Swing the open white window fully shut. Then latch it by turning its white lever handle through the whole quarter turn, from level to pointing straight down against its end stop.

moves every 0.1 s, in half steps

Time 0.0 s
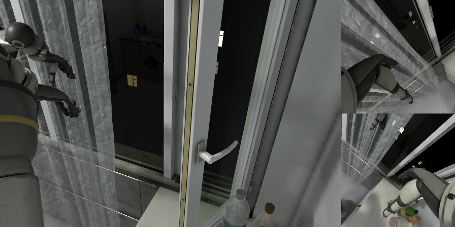C530 R434574364500600500539500592080t513490603i518589604m503589605r489590602l476588586e454579286 L405583446500600500461500408081t513510603i518411604m503411605r489410602l476412586e321568428

hold
R509500500506496501500
R523500501515490500500
R543500501523486501500
R556502501528482501500
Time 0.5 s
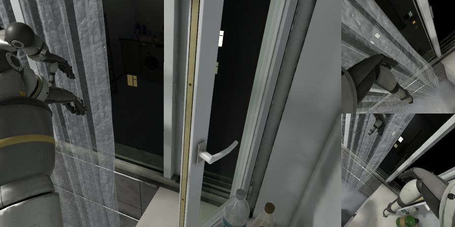C530 R440574364499599513532488594080t513490603i518589604m503589605r489590602l476588586e460587287 L405583446500600500461500408081t513510603i518411604m503411605r489410602l476412586e321568428

R568504499532482501500
R577504499534484502500
R583508499534486502500
R590512498534490502500
R594516495535492500500
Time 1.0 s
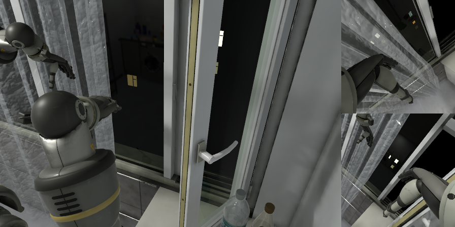C530 R462576364494590544520458589080t513490603i518589604m503589605r489590602l476588586e474617298 L405583446500600500461500408081t513510603i518411604m503411605r489410602l476412586e321568428

R597520492535494500500
R599524489535498500500e509600574
R600530487535502500500
R599536482535504500500
R598540482537506501500
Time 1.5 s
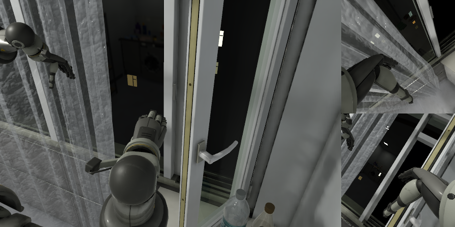C530 R489583361493569572519430569080t513490603i518589604m503589605r489590602l476588586e477644319 L405583446500600500461500408081t513510603i518411604m503411605r489410602l476412586e321568428

R596544485534506502500
R593546488532508501500
R585546489531508498500
R580548496528508497500
R574546506521508496500
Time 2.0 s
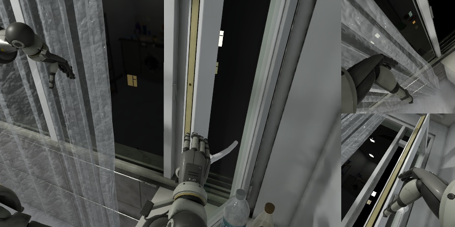C530 R513595360499546589522413545080t513490603i518589604m503589605r489590602l476588586e472659331 L405583446500600500461500408081t513510603i518411604m503411605r489410602l476412586e321568428

R565544515514508493500
R553540523507506488500
R542536529501502483500
R531528529496500479500
R521522527493500477500
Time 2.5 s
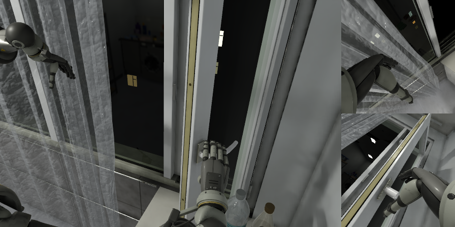C530 R526605366508542590510410542080t513490603i518589604m503589605r489590602l476588586e470661335 L405583446500600500461500408081t513510603i518411604m503411605r489410602l476412586e321568428

R512514518495500482500
R503506508
hold
hold
R497498501
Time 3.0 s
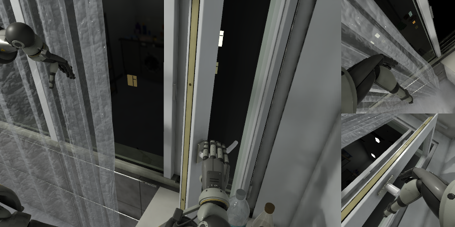C530 R527606368510543589505410543080t513490603i518589604m503589605r489590602l476588586e470661335 L405583446500600500461500408081t513510603i518411604m503411605r489410602l476412586e321568428

R488492512
R478488525
R468490538498502499500
R461496549498504499500
R451502568498506499500
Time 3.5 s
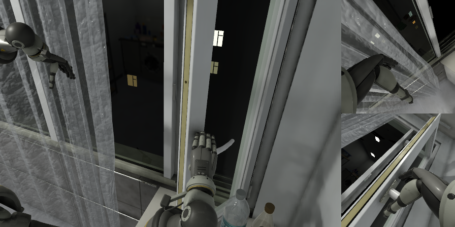C530 R520604377512544589506410543080t513490603i515588604m503589605r489590602l476588586e468665339 L405583445500600500461500408081t513510603i518411604m503411605r489410602l476412586e321568428

R444500583498508499500
R444500593498508499500i503501500
R449500598498506499500e470524548
R454500600498506499500i504502500e471518551
R460500601498508499500
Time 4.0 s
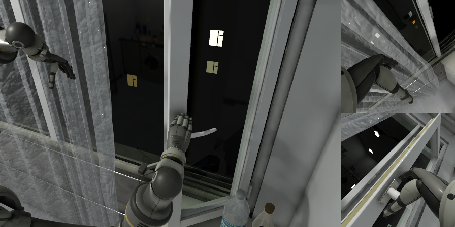C530 R507604401519545587510411544080t513490603i517588604m503589605r489590602l476588586e460672350 L405583446500600500461500408081t513510603i518411604m503411605r489410602l476412586e321568428

R466500603498508499500
R471500605498508499500i503502499
R479500609498508499500i503502499
R487502610498508499500i503503499e474490559
R494502609497510501500
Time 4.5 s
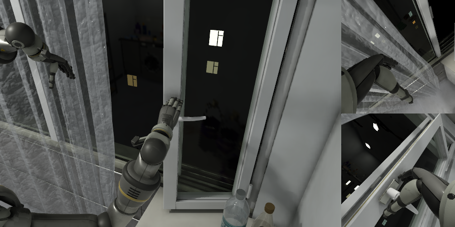C530 R502604429526545585514411543080t513490603i519588605m503589605r489590602l476588586e454672363 L405583446500600500461500408081t513510603i518411604m503411605r489410602l476412586e321568428

R498500608497510501500i502504499
R505500607498508499500
R512502603498508499500i501503499
R516502592498508499500
R518500578498508499500i500502499e486468542
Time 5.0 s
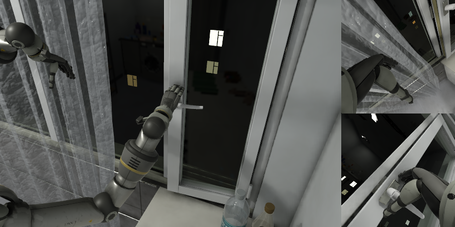C530 R505604455533547582517412543080t513490603i520591603m503589605r489590602l476588586e450665377 L405583446500600500461500408081t513510603i518411604m503411605r489410602l476412586e321568428

R516500559i498499500
R512500542500504500500i498498501
R510500526
R506502516
R505502509m500502500
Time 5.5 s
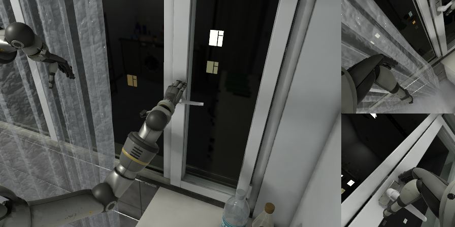C530 R508604463535546582518411542080t513490603i518589604m503587605r489590602l476588586e448659382 L404583445500600500461500408081t513510603i518411604m503411605r489410602l476412586e321568428

R503504508
Rm500504500
Rm500505500
Rm500506500
R504506500497500503500
R506508496495500502500m500507500
R506506496
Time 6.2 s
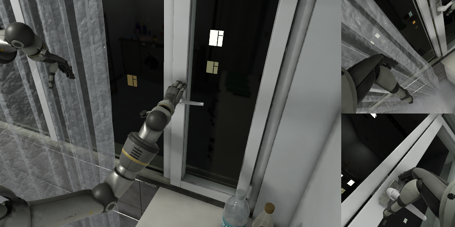C530 R508604463535547581518412543080t513489603i518589604m504589606r489590602l476588586e449660382 L404583446500600500461500408081t513510603i518411604m503411605r489410602l476412586e321568428

Rm499505499
hold
hold
R508502492t500501501i500499501m499499500r500498500l500499501
R512504483497500503500t500505501i500495501m499494500r500495500l500496502
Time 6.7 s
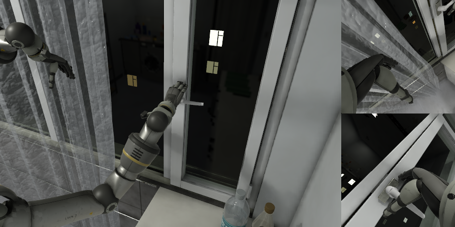C530 R509605462535548581519412544080t513490603i518588605m504591605r490589602l476587586e449660381 L405583446500600500461500408081t513510603i518411604m503411605r489410602l476412586e321568428

R517506477t500508501i500492501m500489500r500492500l500494503
R520504474495500502500t500511501i500491500m500488500r500490500l500493504
R526504476495500502500t500510501i500494499m500489500r500490500
R528502482i500496498m500489500r500490500l501494503
R526504485497500501500t500503499i500496499m500489500r500489500l501493502
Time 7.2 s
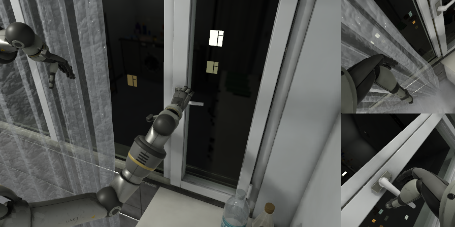C530 R515606456534551579520414547058t513504606i518575606m504574605r490575602l477578591e453659377 L405583446500600500461500408081t513510603i518411604m503411605r489410602l476412586e321568428

R523502488497500501500t500503498i500493500m500489500r500489500l500491501
R517500490497500501500t500506499i500490500m500489500r500489500l500490500
R511500494t500509500i500489500m500489500r500489500l500490500
R508500497t500510500i500489500m500489500r500489500l500490500
R507498499t500511500i500489500m500489500r500489500l500490500
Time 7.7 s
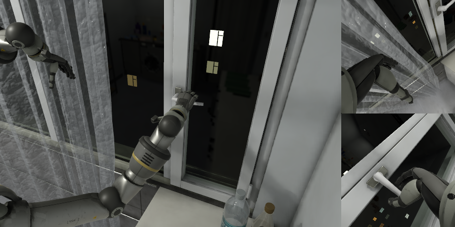C530 R519606454533553578521415548031t513514605i518560606m504555605r490555602l477560592e456657376 L405583446500600500461500408081t513510603i518411604m503411605r489410602l476412586e321568428

R505498498t500511500i500489500m500495500r500495500l500489500
Rt500511500i500494500m500495500r500495500l500495500
Rt500511500i500494500l500495500
Rt500504499i500497499m500497499r500495500l500494500
Rt501508497i500494498m500496498r500497499
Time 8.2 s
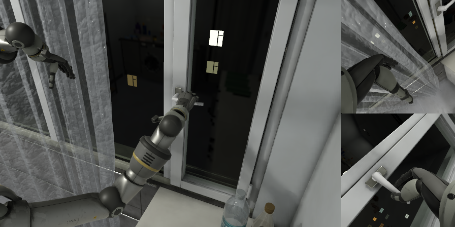C530 R519606453533552578521415548011t513526605i518551606m504551606r489550603l477551592e456657376 L405583446500600500461500408081t513510603i518411604m503411605r489410602l476412586e321568428

Rt502516493i499490496m500494497r500496498
R500504500499500502500t502517493m500494497r501495498
R503510499505500513500t502518493i499488496m500491497r501496499l500499500
R503516499510500526500l500497500
R502522501512500533500
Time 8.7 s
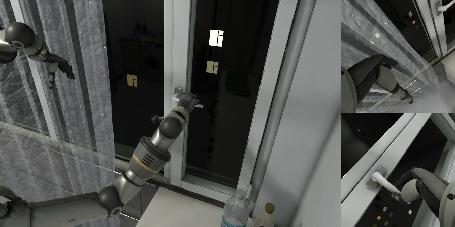C530 R519608454527552581531416544009t513528604i517549605m503550606r490549603l477546592e455658376 L405583446500600500461500408081t513510603i518411604m503411605r489410602l476412586e321568428

R501524503513500536500r500495498e474512519
R498524504514500537500
R498522504515500535500
R497522503513500534500
R496522505513500536500
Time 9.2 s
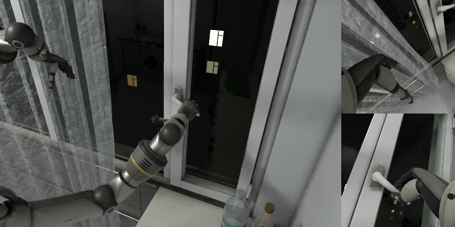C530 R518613454510547588557425533009t513527604i517549605m503549606r489548602l477544592e449661381 L405583446500600500461500408081t513510603i518411604m503411605r489410602l476412586e321568428

R493520506514500537500
R491520505515500535500
R490520507513500534500e480514506
R490518507513500536500t501517493i500490496m501493497r501497499e487516501
R488516508513502536500e492518494
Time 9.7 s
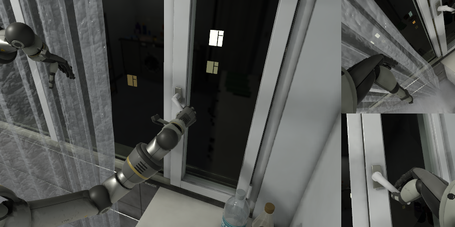C530 R516617455496535594579444524009t513527604i517548605m503549606r490548602l477544592e443664383 L405583446500600500461500408081t513510603i518411604m503411605r489410602l476412586e321569428

R488516508513502534500e494522489
R485516509515500535500e497522486
R483516510515498535500t501519493m500492497r500497499e495520487
R483512510515500535500e490516493
R483512510513500534500e492514494
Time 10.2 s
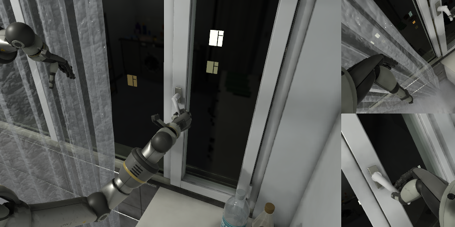C530 R512620457489520597593467518009t513527604i517548605m503549606r490548602l477544592e442669381 L405583446500600500461500408081t513510603i518411604m503411605r489410602l476412586e321568428

R482510512513500534500e495514491
R483508510515500535500e498514490
R480508511515498535500t501518493e499514488
R480506511513498534500e498512490
R484504511511500529500e494506499
